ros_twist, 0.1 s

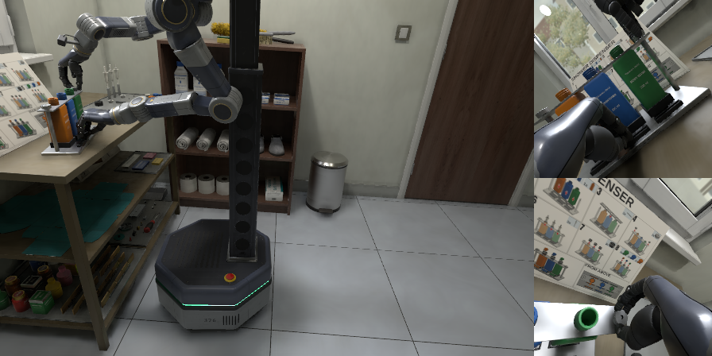R 519 -82 925, 0 0 -100, 94 -34 0, 16, tips 9 31 123, 24 60 124, 7 64 125, -10 42 57, -22 41 51. L 438 51 790, 57 -2 -82, -82 2 -58, 0, tips 12 -48 121, 21 -49 125, 4 -53 127, -12 -47 121, -28 -49 110. Base. Camera -144 1173 1199, -5 -89 -45, -100 3 5

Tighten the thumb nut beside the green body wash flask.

right_twist: {linear: {x: 0.000, y: 0.000, z: 0.000}, angular: {x: 0.01, y: 0.00, z: -0.49}}
right_gripper: {position: 0.001}
right_thumb: {thumb_x: 0.000, thumb_y: 0.000, thumb_z: 0.000}
right_index: {index_x: 0.000, index_y: 0.000, index_z: 0.000}
right_middle: {middle_x: 0.000, middle_y: 0.000, middle_z: 0.000}
right_ring: {ring_x: 0.002, ring_y: 0.010, ring_z: -0.010}
right_little: {little_x: 0.000, little_y: 0.000, little_z: 0.000}
left_twist: {linear: {x: 0.000, y: 0.000, z: 0.000}, angular: {x: 0.00, y: 0.00, z: 0.00}}
left_gripper: {position: 0.000}
left_thumb: {thumb_x: 0.000, thumb_y: 0.000, thumb_z: 0.000}
left_index: {index_x: 0.000, index_y: 0.000, index_z: 0.000}
left_middle: {middle_x: 0.000, middle_y: 0.000, middle_z: 0.000}
left_ring: {ring_x: 0.000, ring_y: 0.000, ring_z: 0.000}
left_little: {little_x: 0.000, little_y: 0.000, little_z: 0.000}
cmd_vel: {linear: {x: 0.000, y: 0.000}, angular: {z: 0.00}}
